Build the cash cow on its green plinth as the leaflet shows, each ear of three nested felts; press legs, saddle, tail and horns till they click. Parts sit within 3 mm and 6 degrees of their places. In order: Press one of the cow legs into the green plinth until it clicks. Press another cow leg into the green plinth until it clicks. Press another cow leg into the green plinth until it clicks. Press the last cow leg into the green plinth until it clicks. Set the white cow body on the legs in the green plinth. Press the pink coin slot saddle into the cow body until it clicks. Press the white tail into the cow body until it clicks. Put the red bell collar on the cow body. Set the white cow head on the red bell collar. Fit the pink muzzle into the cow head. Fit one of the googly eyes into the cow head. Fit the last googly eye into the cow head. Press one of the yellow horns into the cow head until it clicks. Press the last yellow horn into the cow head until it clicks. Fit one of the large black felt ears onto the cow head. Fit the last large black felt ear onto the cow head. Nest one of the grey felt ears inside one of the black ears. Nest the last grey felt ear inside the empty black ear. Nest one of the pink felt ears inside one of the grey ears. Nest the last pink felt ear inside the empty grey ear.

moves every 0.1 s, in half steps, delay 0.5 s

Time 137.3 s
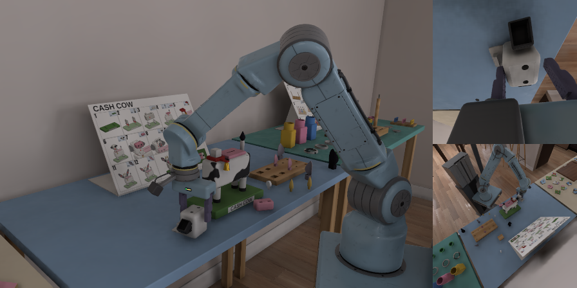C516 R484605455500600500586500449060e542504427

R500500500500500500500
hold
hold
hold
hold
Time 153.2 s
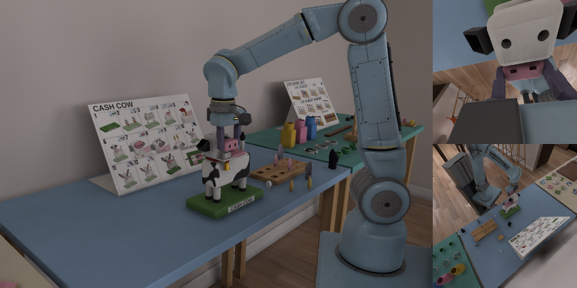C516 R506565476501600500568500573053e579484455

R498514504
R498512504
R499508502
R500504500
hold
R500500500500498500500
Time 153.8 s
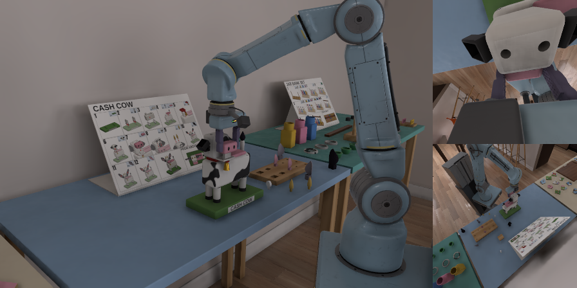C516 R505568478501600500568500573053e577485456

hold
hold
R500508500
R500514500
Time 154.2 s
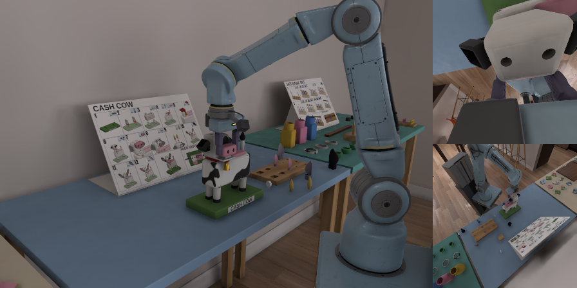C516 R505569478500600500568500573053e576485456

R500510500
hold
R500502500
hold
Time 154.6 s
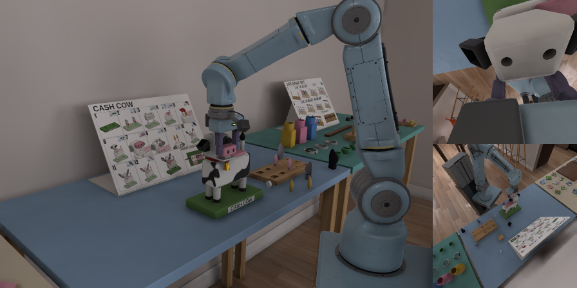C516 R505570478500600500568500573053e576485456

R500502500500500500515
R500502500500500500505
hold
hold
hold
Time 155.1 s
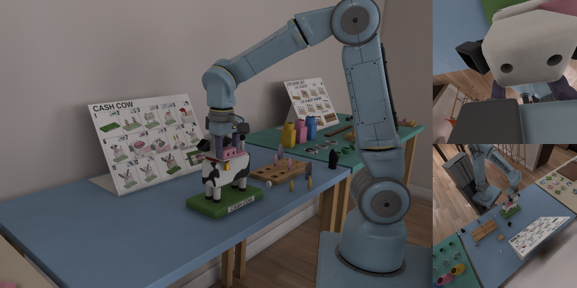C516 R505571478500600500568500574053e575485456

hold
R498480499
R498458499
R500438500
R503428503500498500500
R523430521500482500500
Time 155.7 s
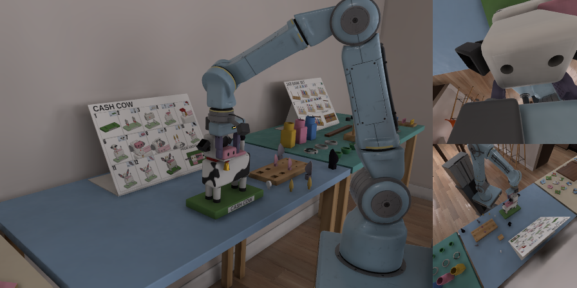C516 R505572478500600500568500574058e575485456

R547440547500462500474
R568466568500448500500
R578488579498438499500
R584500582498434499500
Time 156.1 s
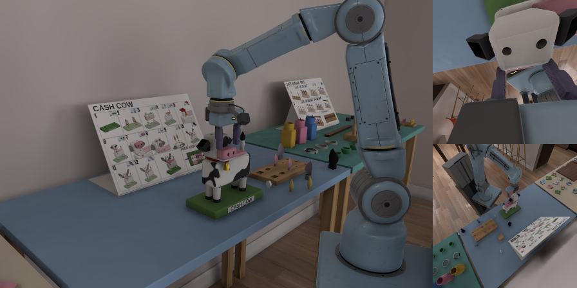C516 R505561478500600500568500574058e580484455

R580502580500436500500
R578500579502436501500
R576498579501438498500
R577510577501438498500
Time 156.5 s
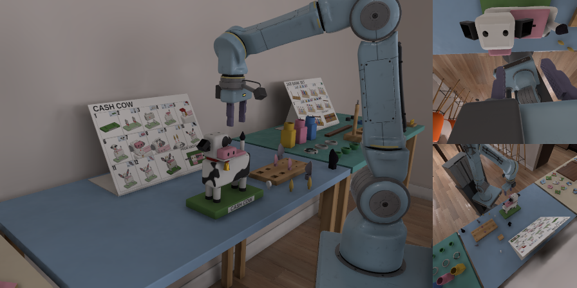C516 R516551489500600500542500591045e590483456

R574528573500440500500
R561558560500450500500
R529594533500474500500
R508622510
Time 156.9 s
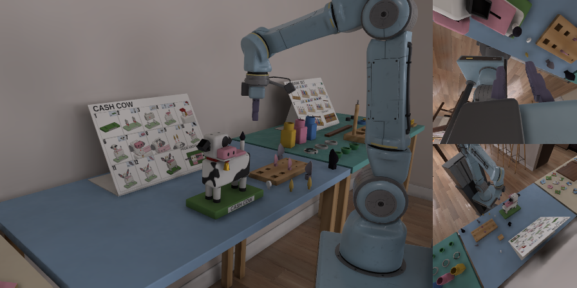C516 R534551507500600500494500600032e595482456

R500628500
R498628499502500501500
R498622499
R498608499
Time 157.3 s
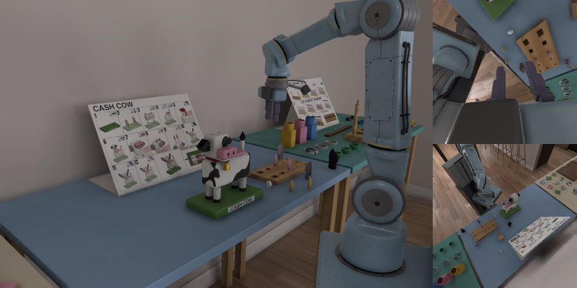C516 R548560521500600499457501590032e592483460

R498580499
R501550498
R499520497
hold
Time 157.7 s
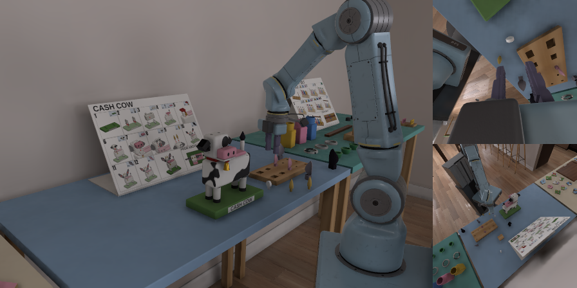C516 R549588522500600499455501589032e578486469

hold
hold
hold
hold
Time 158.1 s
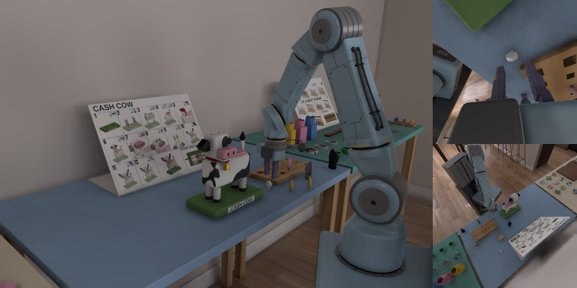C516 R549603522500600499456501590032e571489475

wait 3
R498514504500498500500
R497528503
R497530503
R499520502
R499512502
R499504502
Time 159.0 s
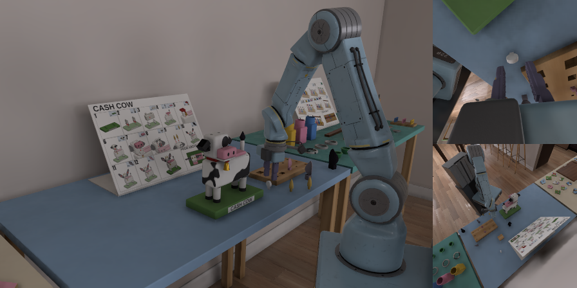C516 R549603522500600500455500590032e570490476

R499500502
R499500502499500502482
hold
hold
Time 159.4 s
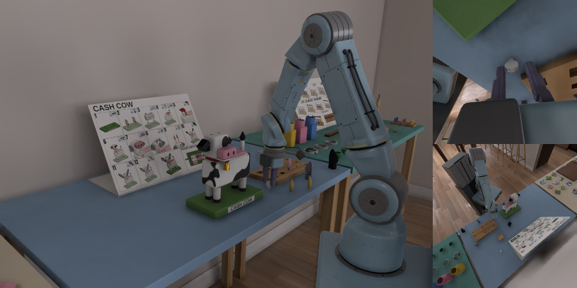C516 R548609522500600500455500589032e567492479

hold
hold
hold
R500500500500500500490
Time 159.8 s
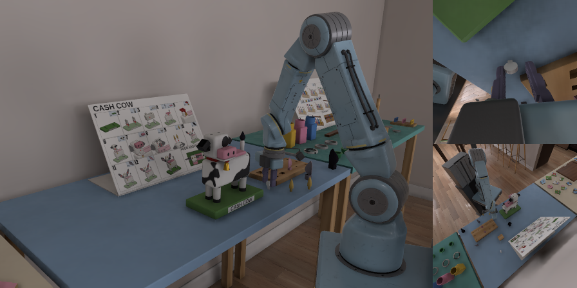C516 R548609523499600499455500589021e568492480

hold
hold
hold
hold
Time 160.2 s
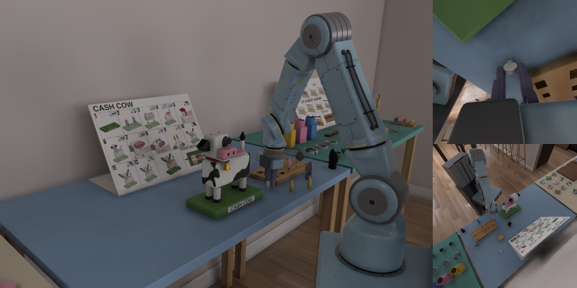C516 R548609523499600499455500589019e568492480

hold
R499466497
R497428497501502498500
R496398494501506498500
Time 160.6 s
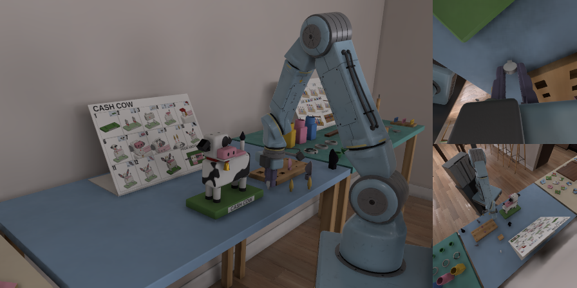C516 R548609523499600499455500589019e568492480

R493384492500508500500
R493376490500508500500
R492370490498508499500
R488374488499510497500
R483378484499516497500
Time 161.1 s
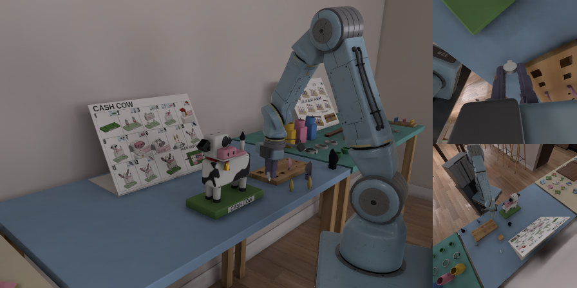C516 R547595522500600500457500590019e576487471

R466396465498532499500
R445420447498548499500
R432454432500558500500
R428486430500562500500
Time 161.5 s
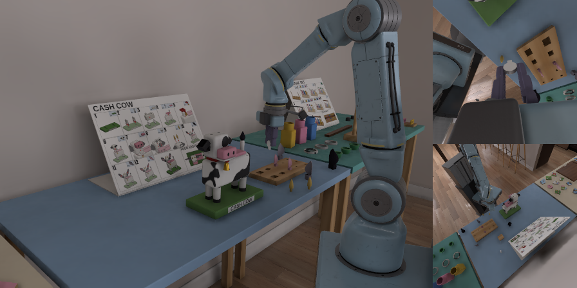C516 R545568520500600500463500593019e591483461

R428500430498564499500
R426502427498566499500
R426508425500566500500
R427518428500564500500
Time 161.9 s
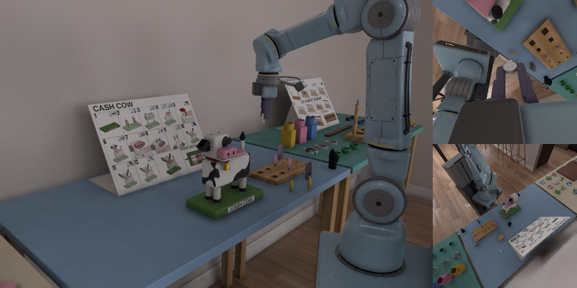C516 R535550509500600500495500600019e595482456

R439530442500554500500
R461540460499536502500
R482530481499518502500
R492514494500508500500
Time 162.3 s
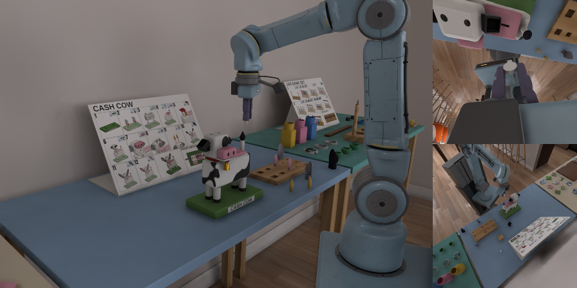C516 R517551491501600500548500588019e590483456

R498502499
hold
hold
hold
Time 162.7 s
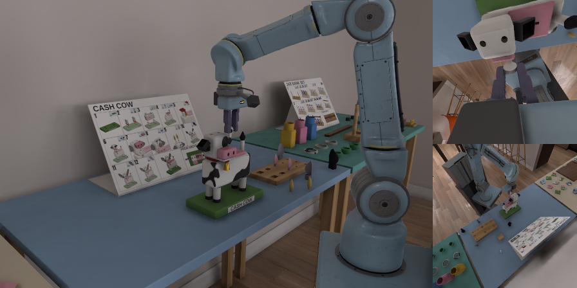C516 R510558484501600500567500574019e583484456

hold
hold
hold
hold
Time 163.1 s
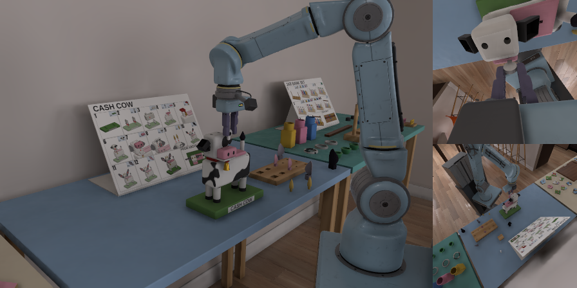C516 R510558484501600500568500574019e583484456

hold
R498510504498498499500
R498520505
R498522505497498501500
R499518502497498501500
R499514502
R499510502
R500504500
hold
